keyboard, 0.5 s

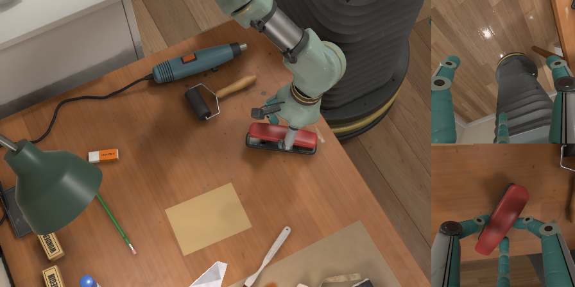R 102 1164 569, -19 98 -2, 14 5 99, 39, tips 0 -32 146, 20 15 145, -21 14 145. L 437 946 713, 0 100 0, -90 0 -44, 142, tips 0 82 147, 71 -41 147, -71 -41 147. Camera 1215, -3 91 42, 100 3 0

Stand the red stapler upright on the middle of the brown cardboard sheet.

R> a30 r42 s30 q5 x15 index 1 -2 0 middle -1 -1 1
